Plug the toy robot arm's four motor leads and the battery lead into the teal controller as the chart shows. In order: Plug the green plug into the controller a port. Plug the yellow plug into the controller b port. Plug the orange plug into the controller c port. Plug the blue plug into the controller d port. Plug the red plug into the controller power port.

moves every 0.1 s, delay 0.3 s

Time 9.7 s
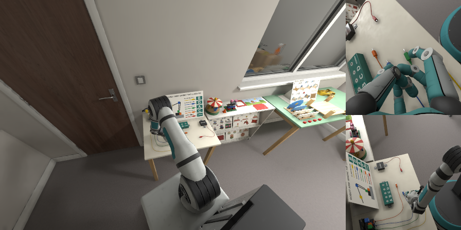C545 R510727394570571506430571494022t500529599i528491649m505487615r495487615l472491649e487591351

hold
hold
hold
R503501499
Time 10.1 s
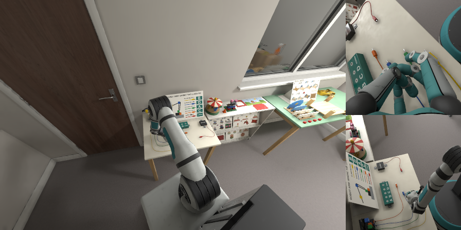C545 R510727394570571506430571494022t500529599i518494647m505487615r495487615l482494647e487591351

R504502499
R506505499
R508507499
R508507500501499500500
R507507500
R506508499500500500500
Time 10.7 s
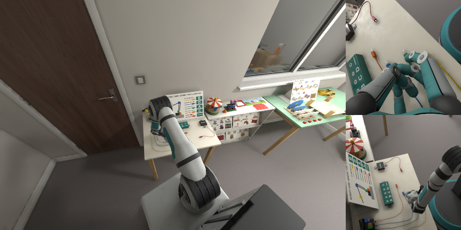C545 R512729394571571506430571494022t500529599i518494647m505487615r495487615l482494647e487592352

R505508499
R503508500
R502508500
R501507499
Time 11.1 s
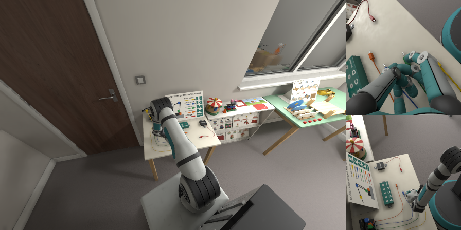C545 R514732394571571506430571494022t500529599i518494647m505487615r495487615l482494647e488595353

R500504499
hold
R501500499
hold
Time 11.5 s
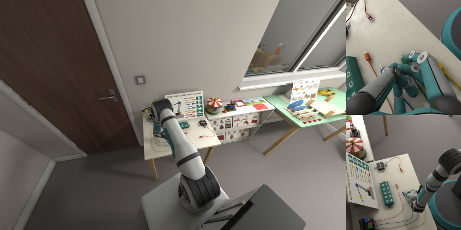C545 R515736394571570506430571494022t500529599i518494647m505487615r495487615l482494647e488598354

hold
hold
hold
R501500500
